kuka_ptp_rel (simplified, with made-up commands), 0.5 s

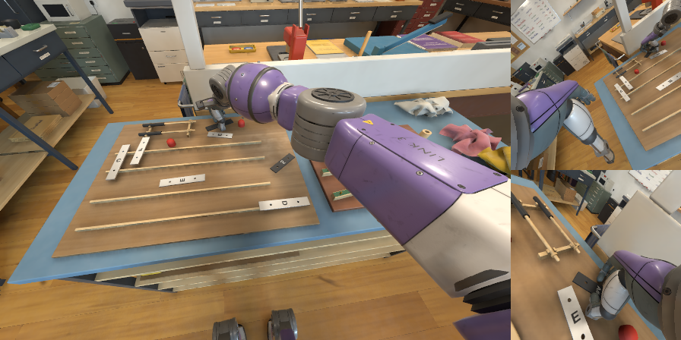R joints 108 -3 -88 34 70 -47 20, 714 53 8, 0 0 -100, 92 38 0, 16, tips 17 25 106, 17 69 108, 7 43 74, -10 41 66. L joints 126 107 -63 119 96 -84 14, 353 444 262, 0 0 -100, -100 0 0, 96, tips 15 12 123, 21 -106 124, 4 -106 125, -13 -107 122. Torso joints 399. Base. Head -8 52. Camera 171 -11 411, 61 -9 -79, -14 -99 0

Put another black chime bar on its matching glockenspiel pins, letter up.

R: PTP_REL {A1 -0.09, A2 -0.42, A3 0.11, A4 -0.71, A5 0.09, A6 0.12, A7 -0.37}
R: GRIP(8.1)
R: SET_thumb({thumb_x -0.1, thumb_y 4.9, thumb_z 0.0})
R: SET_index({index_x 0.4, index_y -5.2, index_z -0.2})
